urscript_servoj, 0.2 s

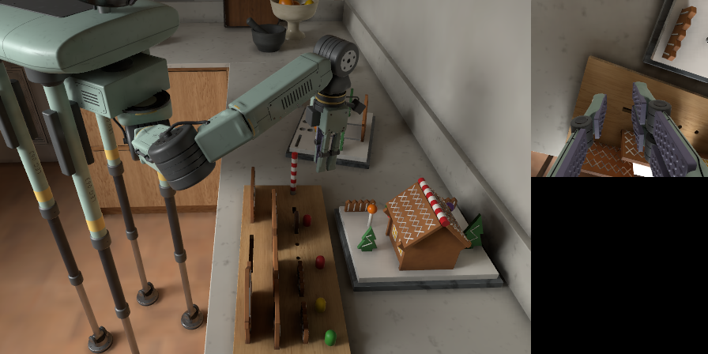R joints 38 110 -68 99 -65 109 18, 658 120 137, -2 -2 -100, 78 -63 0, 27. Torso joints 617. Base. Camera 977 -648 682, -43 69 -59, 85 53 0
servoj([0.6582, 1.9165, -1.1782, 1.7242, -1.1380, 1.9075, 0.3115])
rq_move(198)
set_torso([0.617])
set_base([0.000, 0.000, 0.0000])

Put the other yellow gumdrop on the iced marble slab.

servoj([0.7650, 1.9311, -1.2231, 1.7035, -1.1500, 1.8715, 0.2241])
set_torso([0.618])
set_base([0.000, 0.000, -0.0002])
